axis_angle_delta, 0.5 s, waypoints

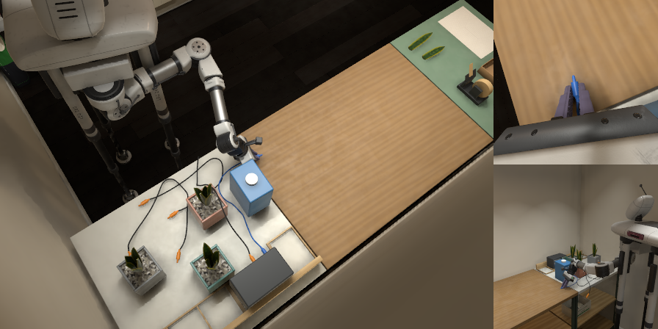R 468 465 16, -2 53 -85, 99 10 4, 13. Base. Camera 1112 162 1465, -39 16 -91, 31 95 4

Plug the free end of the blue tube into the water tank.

position: 0.0 0.0 3.3; rotation: 0.73 -0.60 0.33 0.1; gripper: 0.0
base: 0.0 0.0 0.0
